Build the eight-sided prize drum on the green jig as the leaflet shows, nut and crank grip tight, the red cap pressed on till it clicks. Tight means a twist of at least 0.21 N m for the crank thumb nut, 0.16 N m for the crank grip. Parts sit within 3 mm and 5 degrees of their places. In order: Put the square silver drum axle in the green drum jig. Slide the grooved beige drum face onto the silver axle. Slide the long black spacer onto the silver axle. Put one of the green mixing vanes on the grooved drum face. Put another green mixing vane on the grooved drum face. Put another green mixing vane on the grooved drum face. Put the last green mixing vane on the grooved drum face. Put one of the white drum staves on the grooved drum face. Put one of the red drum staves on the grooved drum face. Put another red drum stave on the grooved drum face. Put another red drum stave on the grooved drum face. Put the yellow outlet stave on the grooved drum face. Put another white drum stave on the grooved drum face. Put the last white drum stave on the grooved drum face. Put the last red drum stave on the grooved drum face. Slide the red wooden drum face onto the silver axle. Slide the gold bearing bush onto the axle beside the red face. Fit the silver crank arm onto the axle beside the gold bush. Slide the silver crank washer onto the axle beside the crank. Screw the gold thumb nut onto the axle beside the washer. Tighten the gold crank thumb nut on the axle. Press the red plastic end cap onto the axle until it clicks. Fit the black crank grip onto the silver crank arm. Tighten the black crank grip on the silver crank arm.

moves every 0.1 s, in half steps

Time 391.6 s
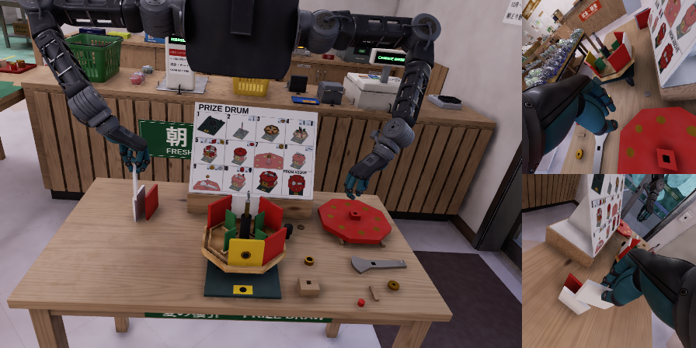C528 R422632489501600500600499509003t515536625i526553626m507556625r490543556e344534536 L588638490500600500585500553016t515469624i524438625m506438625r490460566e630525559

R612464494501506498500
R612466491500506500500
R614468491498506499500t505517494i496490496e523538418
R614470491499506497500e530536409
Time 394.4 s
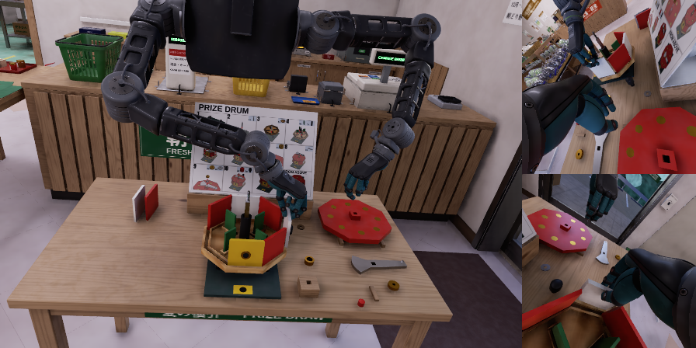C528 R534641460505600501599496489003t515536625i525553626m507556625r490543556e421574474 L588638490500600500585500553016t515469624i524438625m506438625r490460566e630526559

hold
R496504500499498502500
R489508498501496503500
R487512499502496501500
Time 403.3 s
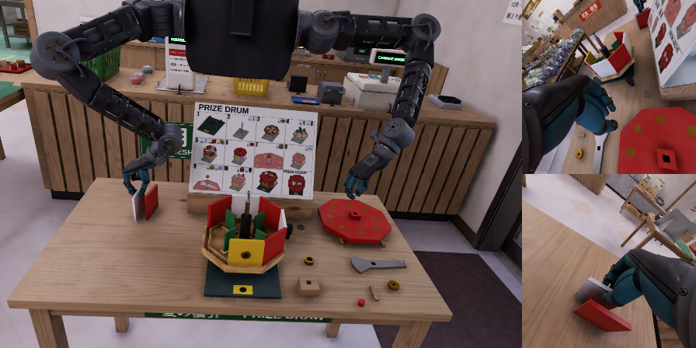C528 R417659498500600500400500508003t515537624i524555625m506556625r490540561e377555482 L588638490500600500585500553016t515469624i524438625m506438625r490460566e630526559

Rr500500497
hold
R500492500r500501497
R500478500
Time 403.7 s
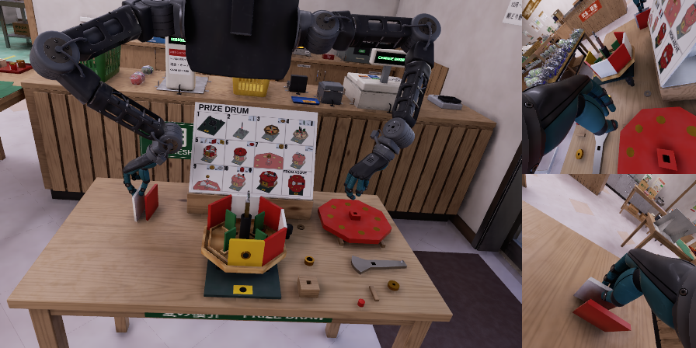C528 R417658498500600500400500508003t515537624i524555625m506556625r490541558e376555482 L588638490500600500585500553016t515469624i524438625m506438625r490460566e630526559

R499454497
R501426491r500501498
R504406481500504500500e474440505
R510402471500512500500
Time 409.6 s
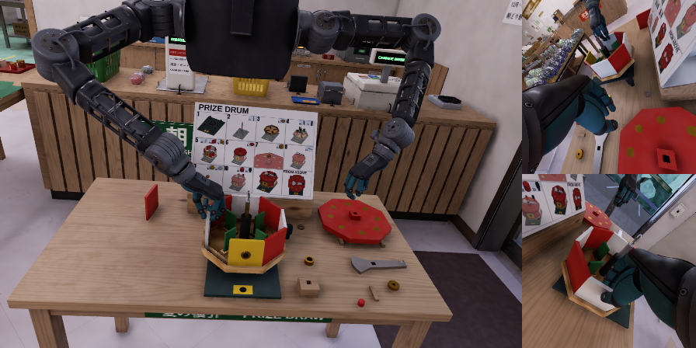C528 R479646457504600499600496504010t515534624i524558625m506559625r489543556e379554480 L588638490500600500585500553016t515469624i524438625m506438625r490460566e630526559

Rt500496500i499505500m500505500r501498506
Rr501498507
R500498500t500499500i500502500m500502500r500499506
R500488500i500502500m500502500r500500504
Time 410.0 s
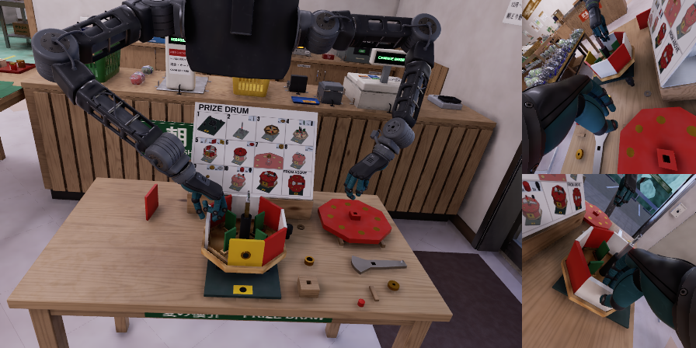C528 R479646457504600499600496504019t515530624i524563625m506564625r490540564e379554480 L588638490500600500585500553016t515469624i524438625m506438625r490460566e630526559

R499472502
R492458505500496500500
R486454512500490500500e479474508
R476462521500476500500e477478512
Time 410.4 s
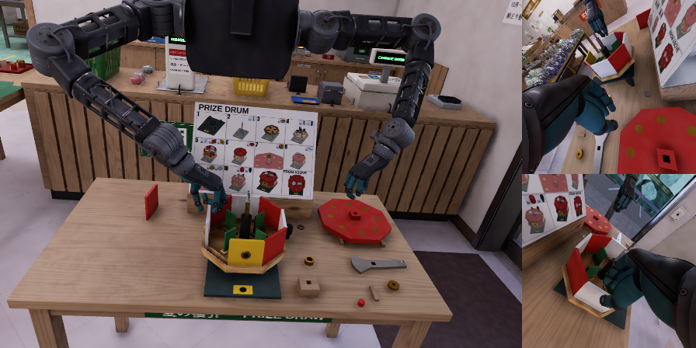C528 R477639458504600499600496507021t515529624i524565625m506565625r490540566e376551481 L588638490500600500585500553016t515469624i524438625m506438625r490460566e630526559

R470476527500464500500
R468488527502454501500
R468492527502448501500
R468494527502444501500
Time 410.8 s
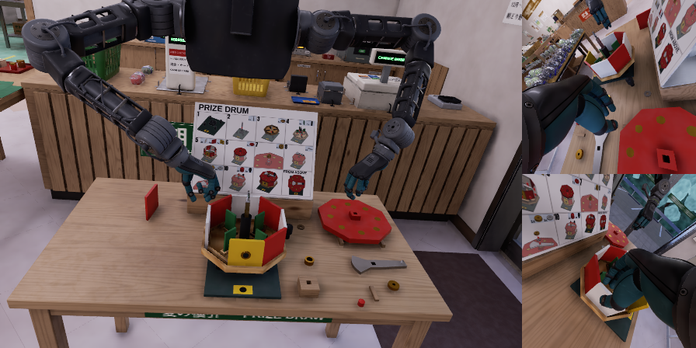C528 R471635463504600500593496536021t515529624i524565625m506565625r490540566e373550483 L588638490500600500585500553016t515469624i524438625m506438625r490460566e630526559

R468498527500442500500
R468498527499442502500e511498490
R469500528499440502500e513494487
R468498527501440503500e515496486
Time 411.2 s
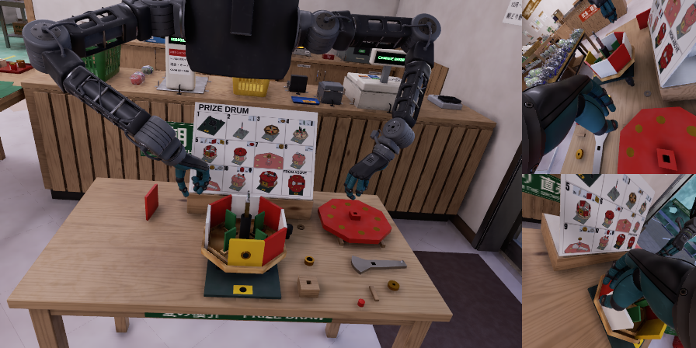C528 R464635469503600500571497570021t515529624i524565625m506565625r490540566e374550482 L588638490500600500585500553016t515469624i524438625m506438625r490460566e630526559

R467500529502442501500e514498488
R468500527501442503500e515494486
R468502527499442502500e515494486
R469502528499440502500
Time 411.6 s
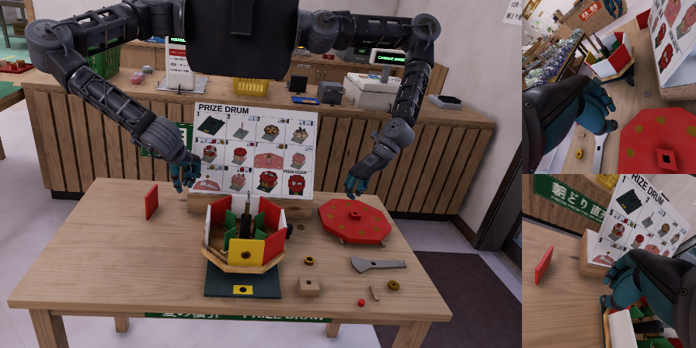C528 R457635475502600501537498593021t515529624i524565625m506565625r490540566e377549480 L588638490500600500585500553016t515469624i524438625m506438625r490460566e630525559

R468502530500442500500
R467502529499442502500
R468502527499442502500
R469502528499440502500e515490486
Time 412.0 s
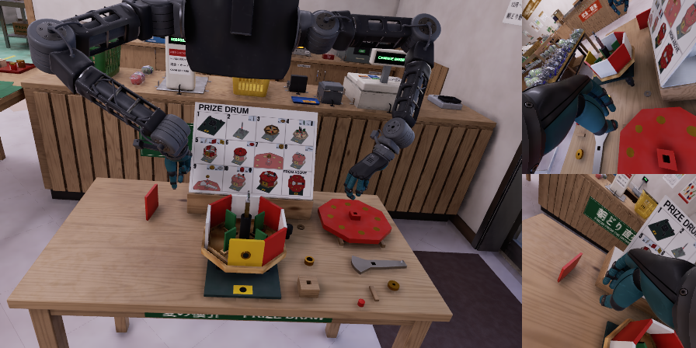C528 R451635481501600501496499600021t515529624i524565625m506565625r490540566e379549478 L588638490500600500585500553016t515469624i524438625m506438625r490460566e630526559

R469502528500442500500e515486486
R467504529499442502500e513490489
R467504529499442502500
R469506528499442502500
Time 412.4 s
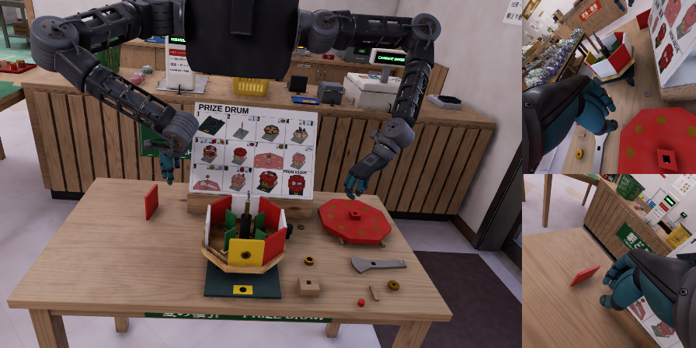C528 R444636487500600501456500590021t515529624i524565625m506565625r490540566e381547476 L588638490500600500585500553016t515469624i524438625m506438625r490460566e630525559

R468506527500442500500
R468506527500442500500
R467506529500442500500
R469508528499442502500e513492489
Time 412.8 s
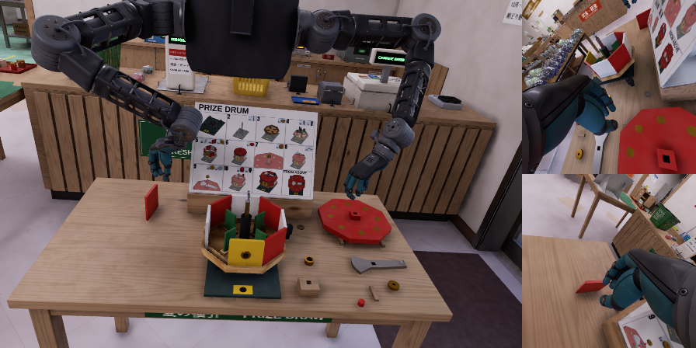C528 R437637492500600500424500564021t515529624i524565625m506565625r490540566e382546476 L588638490500600500585500553016t515469624i524438625m506438625r490460566e630525559

R469510528499442502500
R468514527500442500500
R467520529500444500500
R469534528500454500500
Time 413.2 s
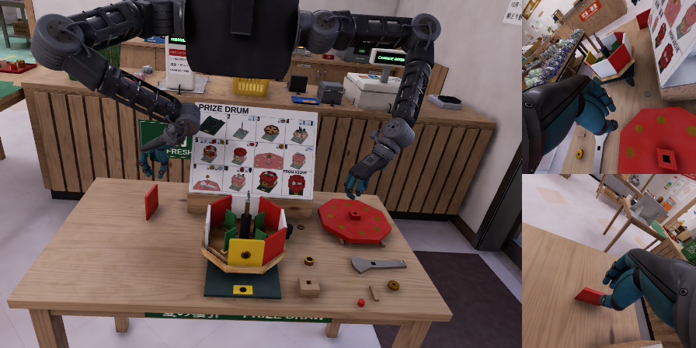C528 R431640498500600500404500529021t515529624i524565625m506565625r490540566e384546474 L588638490500600500585500553016t515469624i524438625m506438625r490460566e630526559

R473546526500466500500
R480546518500482500500
R488536509
R497520501
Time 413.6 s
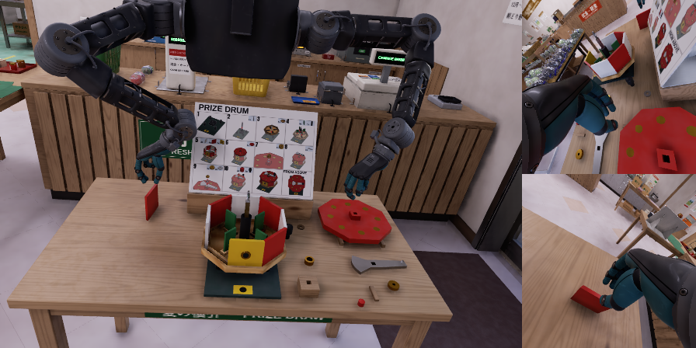C528 R426649502500600500401500513021t515529624i524565625m506565625r490540566e386550474 L588638490500600500585500553016t515469624i524438625m506438625r490460566e630526559

R500508500500500500500
hold
hold
R500510500
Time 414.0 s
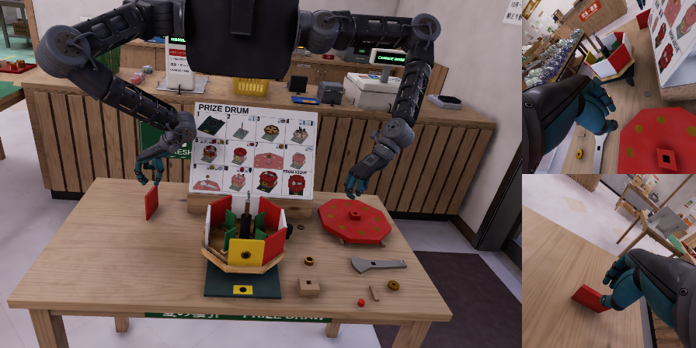C528 R426650502500600500401500513021t515529624i524565625m506565625r490540566e386550474 L588638490500600500585500553016t515469624i524438625m506438625r490460566e630526559

R500522500e498522508
R502534501e493536517
R500536500e496534514
R500534500
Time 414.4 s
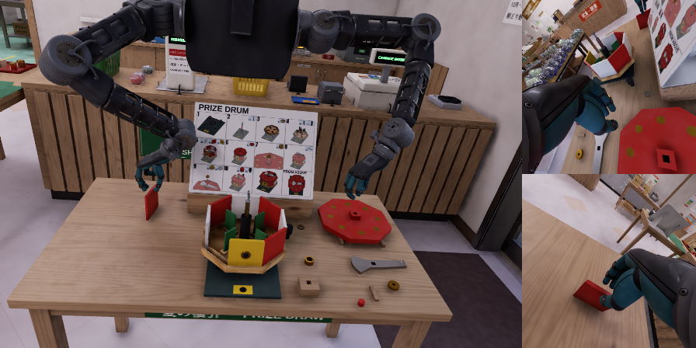C528 R426656502500600500401500513021t515529624i524565625m506565625r490540566e386556476 L588638490500600500585500553016t515469624i524438625m506438625r490460566e630525559

R500526500
R500514500
R500506500
hold
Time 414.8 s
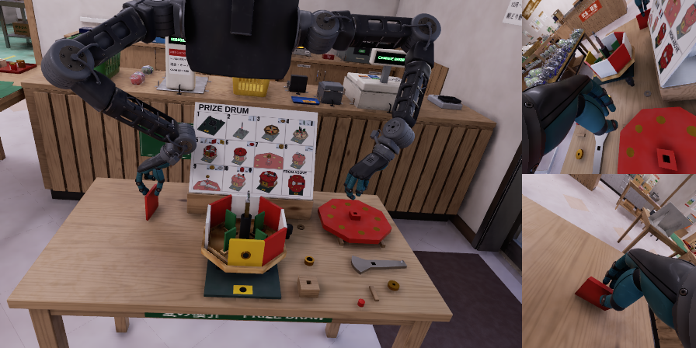C528 R427659502500600500401500513021t515529624i524565625m506565625r490540566e387558476 L588638490500600500585500553016t515469624i524438625m506438625r490460566e630526559

Rt500505500i500495500m500495500
hold
Rt500505500i500495500m500495500
Rt500505500i500494500m500495500
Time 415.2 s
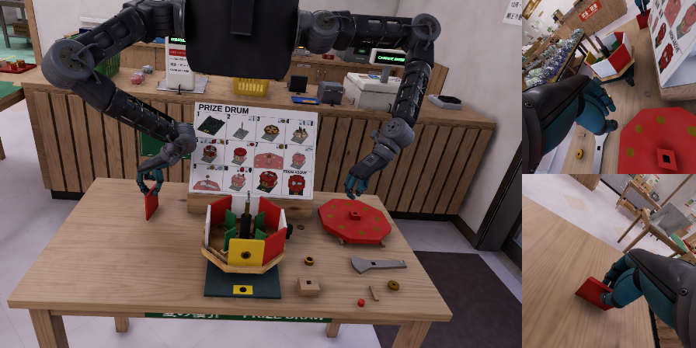C528 R427659502500600500401500513011t515534624i524560626m506560625r490540566e387558476 L588638490500600500585500553016t515469624i524438625m506438625r490460566e630526559

Rt500504500i500495500m500495500
Rt500505500i500494500m500495500
Rt499500500i500497500m500495500
Rt500504499i499498499m500499499
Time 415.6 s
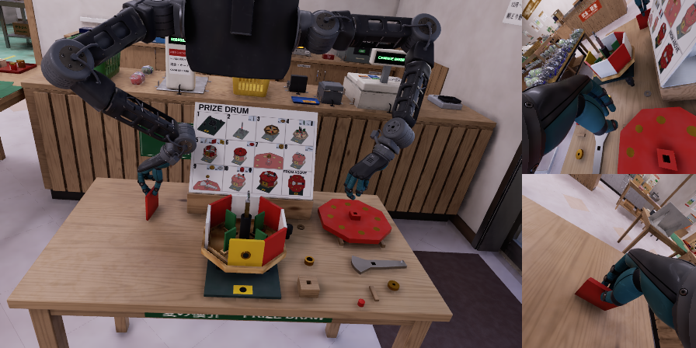C528 R426659502500600500401500513006t515535625i524555626m506555626r490540566e387558476 L588638490500600500585500553016t515469624i524438625m506438625r490460566e630526559

Rt501510496i499496498m500497498r500500498
Rt501517494i499494497m500496497r500500497
Ri499493497m499494496
Rt501514495i498492497m499493496r500500497
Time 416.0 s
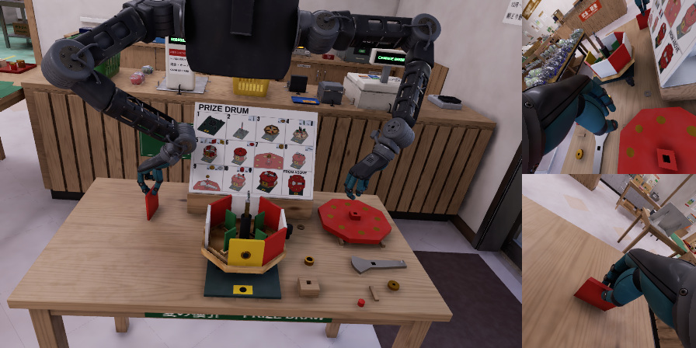C528 R426659502500600500401500513003t515538624i524555625m506556625r490540563e387558476 L588638490500600500585500553016t515469624i524438625m506438625r490460566e630526559

Rr500500497
Rm500493497
Rr500500497
hold
R500492500
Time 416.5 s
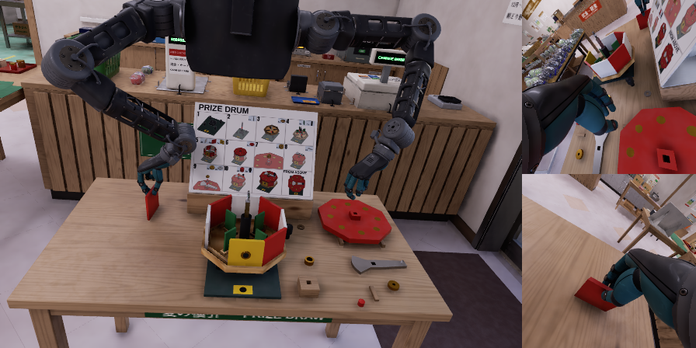C528 R427659502500600500401500513003t515538624i524555625m507556625r490541559e387558476 L588638490500600500585500553016t515469624i524438625m506438625r490460566e630526559

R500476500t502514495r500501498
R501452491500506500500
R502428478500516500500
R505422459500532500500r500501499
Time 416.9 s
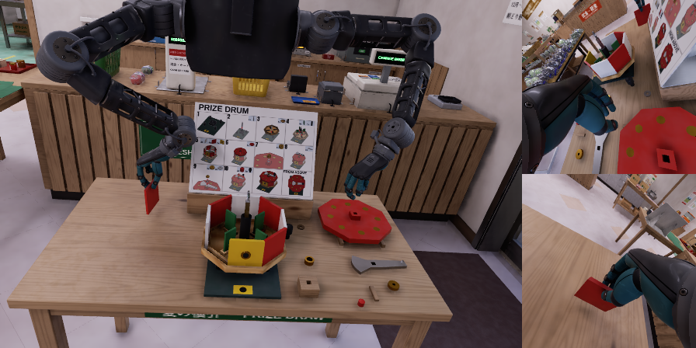C528 R427651500500600500402500518003t515538624i524556625m507556625r490542557e383553476 L588638490500600500585500553016t515469624i524438625m506438625r490460566e630526559

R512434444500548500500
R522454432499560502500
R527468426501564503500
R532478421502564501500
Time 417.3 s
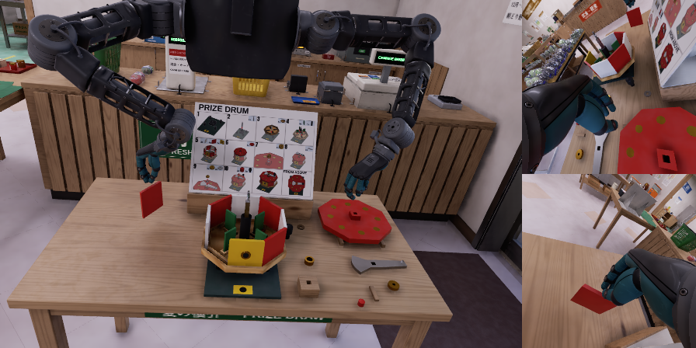C528 R431640487499600500415500553000t516544622i523552624m506552623r490542556e379546478 L588638490500600500585500553016t515469624i524438625m506438625r490460566e630526559

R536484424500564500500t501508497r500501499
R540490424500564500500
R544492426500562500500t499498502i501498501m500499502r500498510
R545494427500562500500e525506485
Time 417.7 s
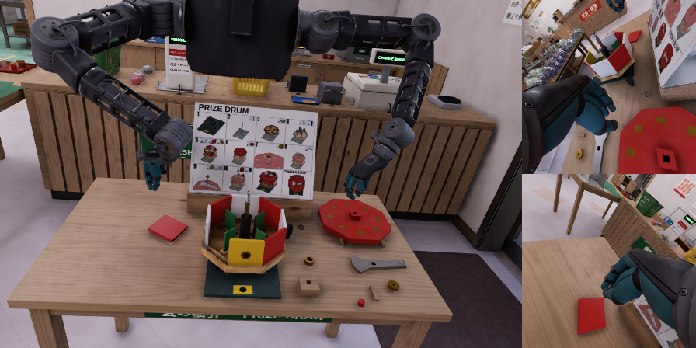C528 R439637472499600501447499585000t516543623i523552625m506552624r490542558e382548476 L588638490500600500585500553016t515469624i524438625m506438625r490460566e630526559

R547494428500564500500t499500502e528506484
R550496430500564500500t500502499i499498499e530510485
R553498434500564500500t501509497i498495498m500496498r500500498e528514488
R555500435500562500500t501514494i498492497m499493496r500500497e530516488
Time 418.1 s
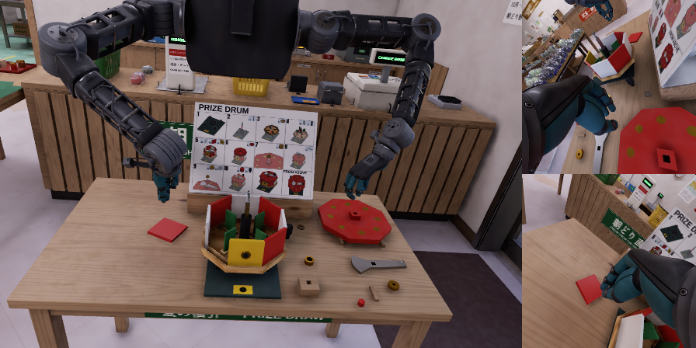C528 R449636457499600502489498599000t515542624i524551625m506551625r490541565e388550473 L588638490500600500585500553016t515469624i524438625m506438625r490460566e630525559

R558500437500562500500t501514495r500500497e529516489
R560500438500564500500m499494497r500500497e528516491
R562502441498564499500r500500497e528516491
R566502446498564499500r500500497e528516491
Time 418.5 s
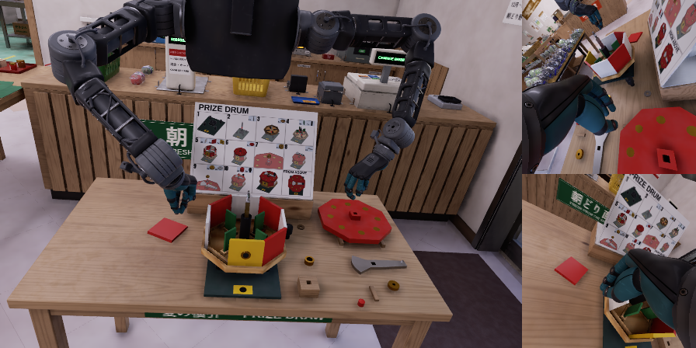C528 R461636445500600503534497594000t515544624i524550625m505550624r490541561e394553471 L588638490500600500585500553016t515469624i524438625m506438625r490460566e630525559

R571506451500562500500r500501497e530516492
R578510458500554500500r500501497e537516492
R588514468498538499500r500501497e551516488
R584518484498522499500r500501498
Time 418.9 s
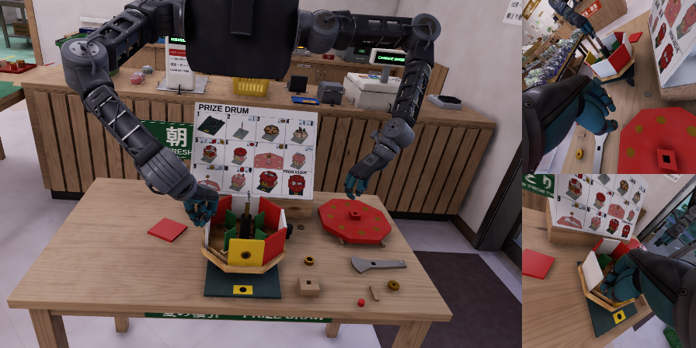C528 R477638436501600503566497575000t515544624i524550625m505550624r490542557e403556469 L588638490500600500585500553016t515469624i524438625m506438625r490460566e630525559

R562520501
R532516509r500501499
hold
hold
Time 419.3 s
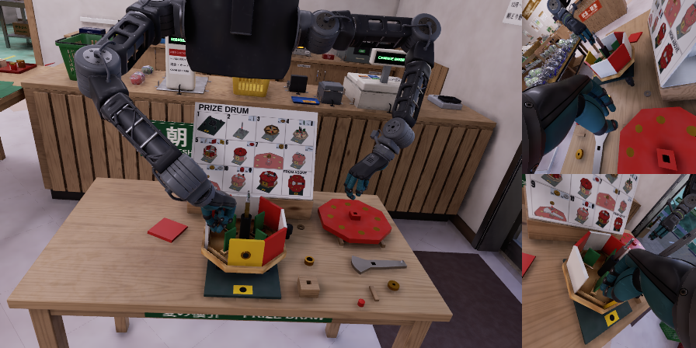C528 R485641437501600503569497572000t515544624i524550625m505550624r490543556e409559468 L588638490500600500585500553016t515469624i524438625m506438625r490460566e630526559

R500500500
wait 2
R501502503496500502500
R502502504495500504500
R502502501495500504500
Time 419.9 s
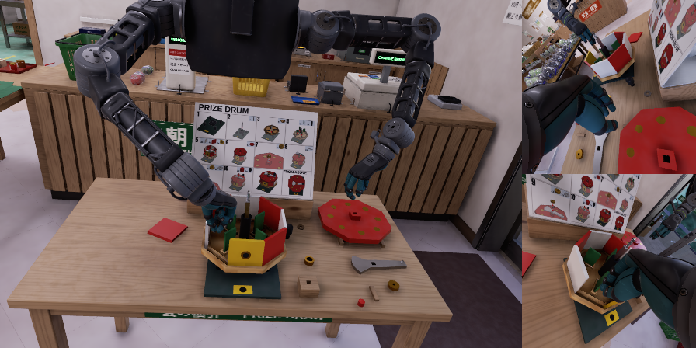C528 R486641437500600501569499573000t515544624i524550625m505550624r490543556e408558468 L588638490500600500585500553016t515469624i524438625m506438625r490460566e630526559

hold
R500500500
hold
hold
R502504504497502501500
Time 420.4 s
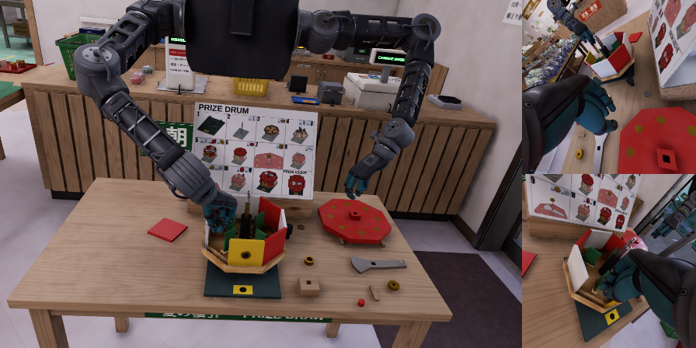C528 R486641437499600500569501573000t515544624i524550625m505550624r490543556e408558468 L588638490500600500585500553016t515469624i524438625m506438625r490460566e630526559

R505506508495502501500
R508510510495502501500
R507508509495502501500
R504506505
